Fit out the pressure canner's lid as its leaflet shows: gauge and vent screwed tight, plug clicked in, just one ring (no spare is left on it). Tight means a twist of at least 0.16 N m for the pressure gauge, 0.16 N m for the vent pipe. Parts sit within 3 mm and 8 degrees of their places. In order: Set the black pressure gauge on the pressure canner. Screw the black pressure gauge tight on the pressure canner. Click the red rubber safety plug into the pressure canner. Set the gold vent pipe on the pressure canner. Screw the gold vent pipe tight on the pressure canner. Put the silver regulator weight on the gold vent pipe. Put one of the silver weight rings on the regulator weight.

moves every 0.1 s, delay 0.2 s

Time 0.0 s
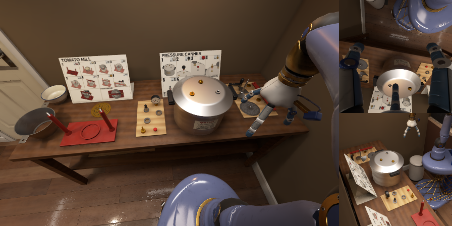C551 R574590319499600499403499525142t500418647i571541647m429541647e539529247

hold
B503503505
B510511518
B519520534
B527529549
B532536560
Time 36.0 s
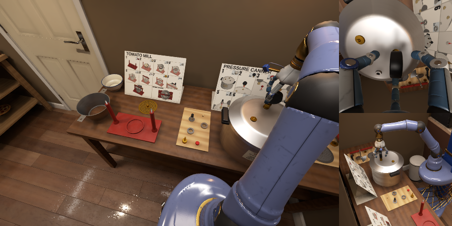C551 R612607361501600502576498565079t500452647i541524647m459524647e567544294

R501500500500448500500
R501500499500449500500
R500500500500449500500
R500499500500448500500
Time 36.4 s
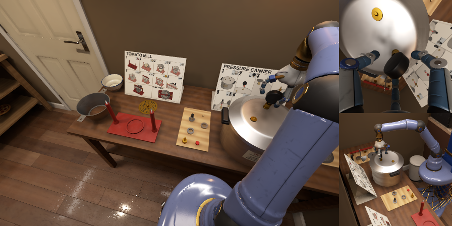C551 R612607360499600502508498600079t500452647i541524647m459524647e570543292

R500500500500449500500
R500500499500448500500
R499500500500448500500
R500500501500449500500
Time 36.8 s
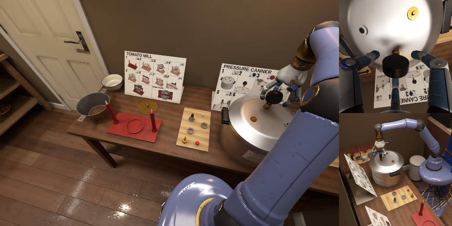C551 R613607359498600501435498576079t500452647i541524647m459524647e572544290

R500500501500449500500
R500500500500449500500
R499499499500449500500
R500500499500449500500
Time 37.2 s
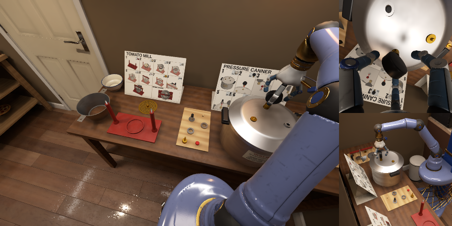C551 R614607360498600499400498508079t500452647i541524647m459524647e575544289

R500500500500448500500
R501500500500451500500
R500499500500460500500
R499499501501471500500
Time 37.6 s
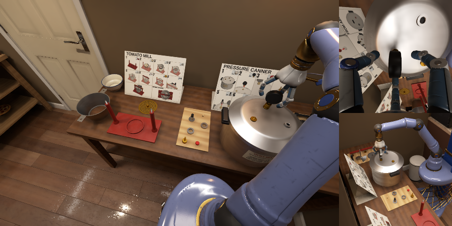C551 R615607360499600498423498436079t500452647i541524647m459524647e578545288

R500500500501484500500
R500500500500495500500
hold
hold
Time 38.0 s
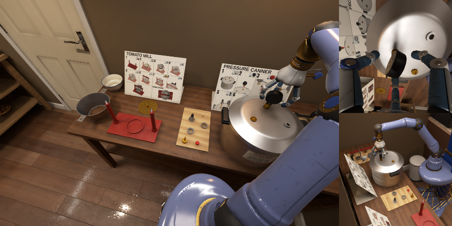C551 R615607361500600498444499417079t500452647i541524647m459524647e579545288

Rt500503500i498498500m503499500
Rt500505500i496497500m504498500
R500500499t500505500i496497500m504498500
Rt500505500i495498500m504497500
Rt500505500i495498500m504497500
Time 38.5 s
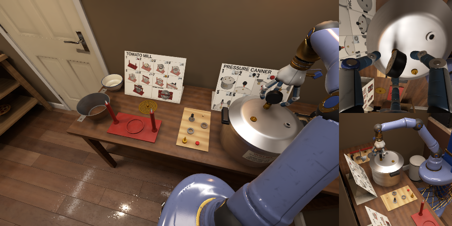C551 R615607361500600498443498418072t500456647i538522647m462522647e579545288

Rt500505500i495497500m504497500
Rt500505500i495497500m505498500
Rt500505500i495497500m505498500
Rt500505500i495497500m505498500
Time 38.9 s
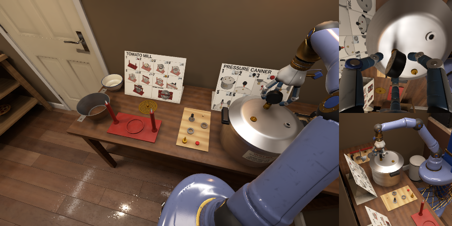C551 R615607361500600498443498418060t500462647i533519647m466519647e579545287

Rt500505500i495497500m504497500
Rt500505500i495497500m504497500
Rt500505500i499499500m500499500
Rt500505500m499500500
